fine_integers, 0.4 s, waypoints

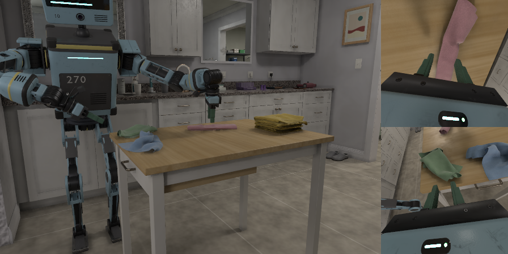R 437 10 844, 0 85 -53, 100 0 0, 30. L 542 527 824, -18 7 -98, -92 33 19, 51. Base. Camera 1630 -149 1017, -87 45 -18, 46 89 -1
43735,967,84362,-16099,-16107,-8884,2989,54213,52743,82398,17347,-24773,-2482,5125,0,0,0

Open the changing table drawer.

43716,981,84370,-16102,-16112,-8885,2989,51509,53718,84692,18004,-25735,-30,7950,-1,17,0
